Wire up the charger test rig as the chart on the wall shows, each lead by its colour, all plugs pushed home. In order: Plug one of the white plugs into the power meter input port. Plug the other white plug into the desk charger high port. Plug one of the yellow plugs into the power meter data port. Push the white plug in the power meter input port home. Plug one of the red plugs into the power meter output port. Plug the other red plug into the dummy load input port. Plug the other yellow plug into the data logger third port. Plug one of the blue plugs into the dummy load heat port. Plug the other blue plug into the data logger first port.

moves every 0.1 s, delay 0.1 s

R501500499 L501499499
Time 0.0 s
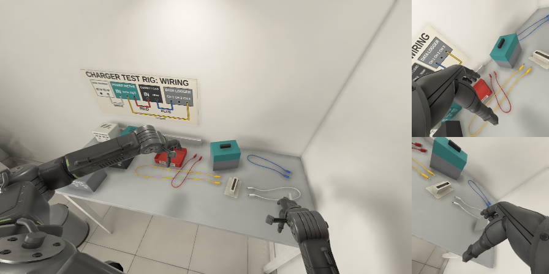C542 R568652311500600499532501595080t513490603i518589604m503589605r489590602l476588586e569630217 L467628361500600500466500406081t513510603i518411604m503411605r489410602l476412586e396583296 E520542

hold
Li501500500r500509501l500502501
R500499498 L500499498m501500500r500536496l502520506
Li502500500m502500500r502554473l505545497
Lr502544457l506551473
Lr502520462l503532461
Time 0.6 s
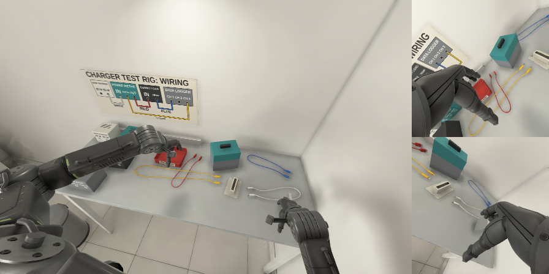C542 R568652311500600499532501595080t513490603i518589604m503589605r489590602l476588586e569630217 L467628360500600500466500406081t513510603i519411604m505411605r490458587l479447589e396583296 E520542

Ll502510471
Ll500500486
Lr500499496
Lr500500498l500500498
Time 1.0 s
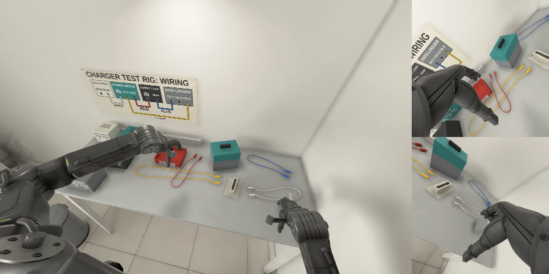C542 R568652311500600499532501595080t513490603i518589604m503589605r489590602l476588586e569630217 L467628360500600500466500406081t513511603i520411604m505411605r491467559l482468553e396583296 E520542

Ri501500500r500491501l500498501 Ll500500499
Rm501500500r500464495l502480506 Lr500500499
Ri502500500m502500500r502446473l505455497
Rr502457456l506449473
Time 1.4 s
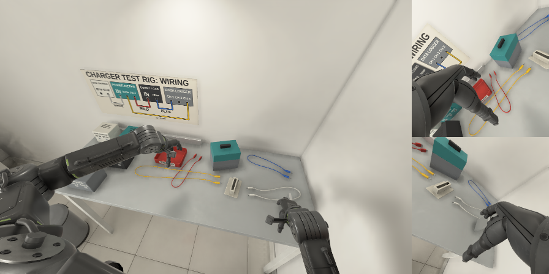C542 R568652311500600499532501595080t513490603i519589604m504589605r489565601l477575591e569630217 L467628360500600500466500406081t513511603i520411604m505411605r491467556l482468550e396583296 E520542

Rl503468461
Rr501497482l501490471
Rl500500486
Rr500501496
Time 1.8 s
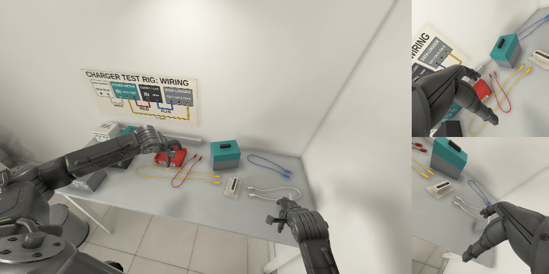C542 R568652311500600499532501595080t513489603i520589604m505589605r492533560l481532554e569630217 L467628360500600500466500406081t513511603i520411604m505411605r491467556l482468550e396583296 E520542

Rr500501496 B500501500
B499505498
B498510496
B496516495
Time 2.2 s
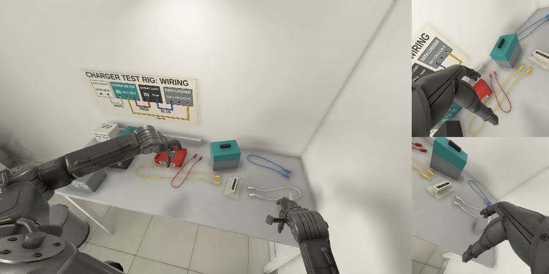C542 R567652311500600499532501595080t513489603i520589604m505589605r492534556l482532551e568630217 L467628360500600500466500406081t513511603i520411604m505411605r491467556l482468550e395583296 E520542

B495521494
B495526492
B494530490
B493535488
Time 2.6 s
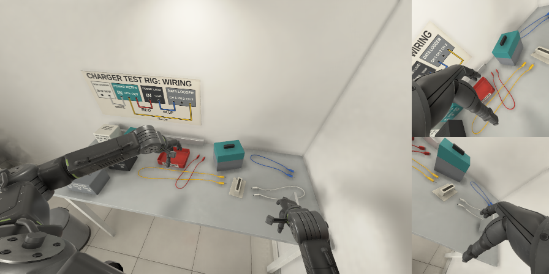C542 R567652311500600499532501595080t513489603i520589604m505589605r492534555l482532551e570631217 L467628361500600500466500406081t513511603i520411604m505411605r491467556l482468550e397583295 E520542

B492539487
B491543486
B490547485
B489551483
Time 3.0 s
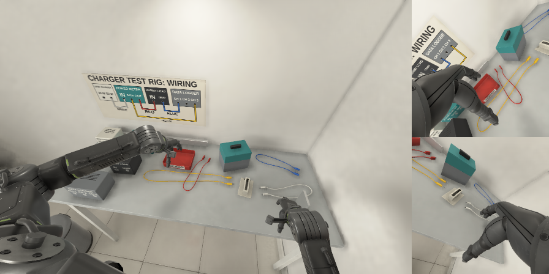C542 R567652311500600499532501595080t513489603i520589604m505589605r492534555l482532551e571630217 L467628360500600500466500406081t513511603i520411604m505411605r491467556l482468550e397583295 E520542

B489555482
B489558481
B488560481
B487562480
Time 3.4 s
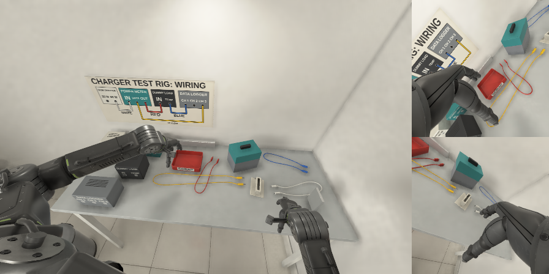C542 R568652311500600499532501595080t513489603i520589604m505589605r492534555l482532551e572630217 L467628361500600500466500406081t513511603i520411604m505411605r491467556l482468550e399583295 E520542

B487564479
B487566478
B487567478
R500500500 B486568478
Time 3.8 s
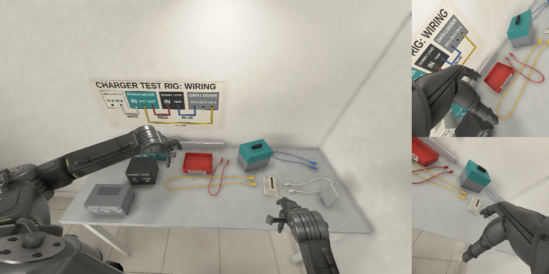C542 R568652311500600499532501595080t513489603i520589604m505589605r492534555l482532551e569630217 L467628361500600500466500406081t513511603i520411604m505411605r491467556l482468550e396583296 E520542

B486568478
B486568478
B487567478
B487566478
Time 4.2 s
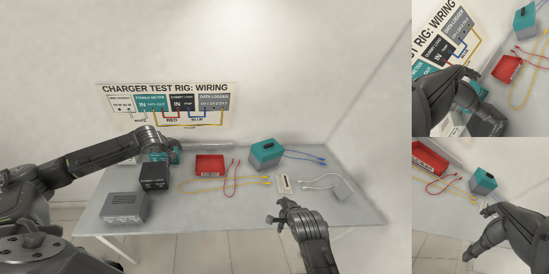C542 R568652311500600499532501595080t513489603i520589604m505589605r492534555l482532551e573630218 L467628361500600500466500406081t513511603i520411604m505411605r491467556l482468550e399583295 E520542

B487565479
B487564480
B488562480
B488559481
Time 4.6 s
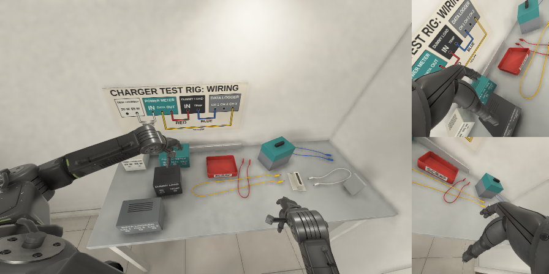C542 R568652311500600499532501595080t513489603i520589604m505589605r492534555l482532551e569630217 L467628361500600500466500406081t513511603i520411604m505411605r491467556l482468550e396583296 E520542

B489556482
B489553483
B490549483
B490546485
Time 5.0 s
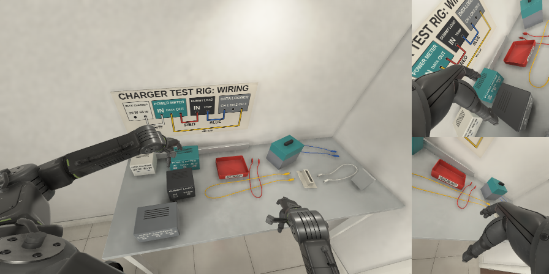C542 R568652311500600499532501595080t513489603i520589604m505589605r492534555l482532551e572630217 L467628360500600500466500406081t513511603i520411604m505411605r491467556l482468550e399583295 E520542

B491542486
B492538488
B494533489
B494528491
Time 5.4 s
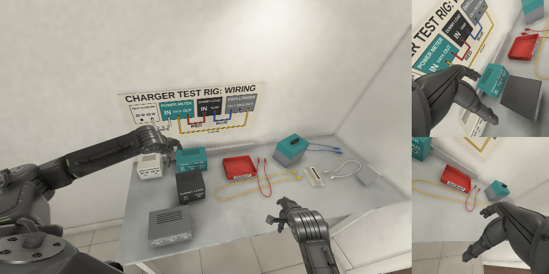C542 R568652311500600499532501595080t513489603i520589604m505589605r492534555l482532551e570630217 L467628361500600500466500406081t513511603i520411604m505411605r491467556l482468550e397583296 E520542

B495523492
B496518494
B497513496
B498508498
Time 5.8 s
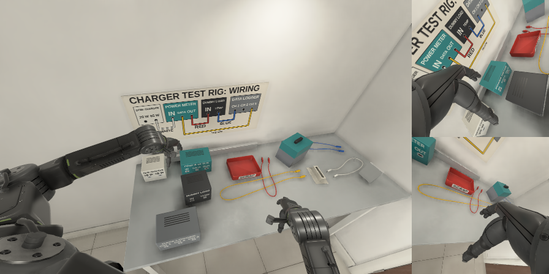C542 R568652311500600499532501595080t513489603i520589604m505589605r492534555l482532551e570630217 L467628360500600500466500406081t513511603i520411604m505411605r491467556l482468550e398583296 E520542

hold
hold
hold
hold
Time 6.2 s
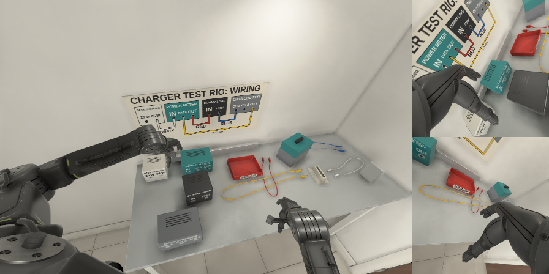C542 R568652311500600499532501595080t513489603i520589604m505589605r492534555l482532551e569630217 L467628360500600500466500406081t513511603i520411604m505411605r491467556l482468550e396583296 E520542

hold
hold
E496509
E487529
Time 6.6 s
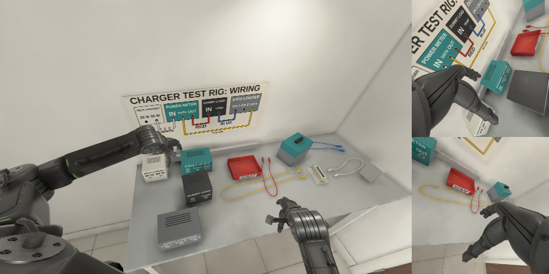C542 R568652311500600499532501595080t513489603i520589604m505589605r492534555l482532551e569630217 L467628360500600500466500406081t513511603i520411604m505411605r491467556l482468550e396583296 E520542

E479547
E478551
hold
hold
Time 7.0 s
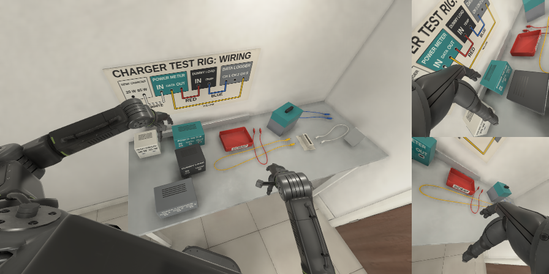C553 R561648318500600499524501597080t513489603i520589604m505589605r492534555l482532551e569627225 L456624359500600500474500404081t513511603i520411604m505411605r491467556l482468550e391579289 E515553

hold
hold
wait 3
R497498498501499501500 L502498499500502500500
R493495498502497502500 L503497500500504500500i500501500
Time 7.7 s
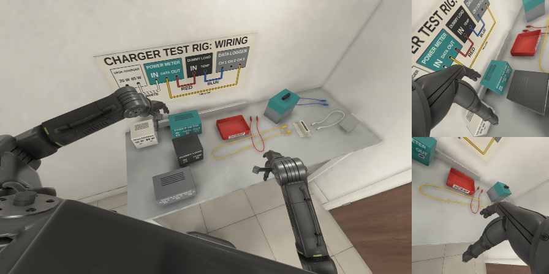C555 R560648319500600499523501597080t513489603i520589604m505589605r492534555l482532551e570626226 L455624359500600500475500403081t513511603i520411604m505411605r491467556l482468550e390579288 E514554

R484492497504495505500 L505495503500508499500t500499500m500501500
R476488497507492507500 L507493505499511499500t500497501i500502501m500503500
R468485497509489509500 L509491508499515498500t500496501i500503501m500502500
R462483498511487511500 L509490509498518498500m500502500
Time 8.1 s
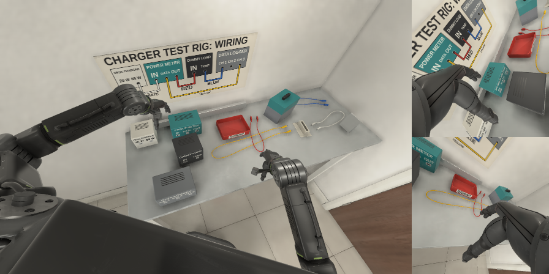C555 R555646319496600503519498598080t513489603i520589604m505589605r492534555l482532551e569627225 L456623360500600499467499406081t513509604i520412605m505412605r491467556l482468550e391579289 E514554

R459482498511486512500 L511489510498521498500t500495501
R457481499511486513500t500501500i500499500m500499500 L512489510498521498500t500491502i500504501m500504501r500499498l501499499
R455482499510486513500 L513489510499522498500t500499500i500501500m500501500r500499500l501500500
R453483500508486513500t500502501i500497501m500497500 L513488510499521498500t500493501i500504501m500504500r500500499l500500499
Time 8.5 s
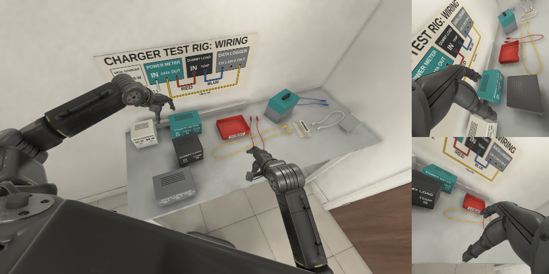C555 R541640319482597514504487599080t513490603i520588604m505589605r492534555l482532551e568627222 L460620364502600496447498415076t513503605i520416606m505414605r491466555l482467550e393579293 E514554

R451483499504485512500t500502501i500498501m500497500e505499515 L512488510499521498500t500502499i500500499m500501499r500500501l500500501
R450481499500485512500t500506501i500495501e506498523 L512488510498521498500t500498500i500501500m500502500l500499500
R450481500496486511500t500505501e508497534 L512488510498522498500t500485500i500507500m500508500r500500499l500500499
R448480501493486511500t500511502i500496501m500496500r500500499l501501499e510493545 L513488510498522497500t500498499i500503499m500505500r500500501l501500500
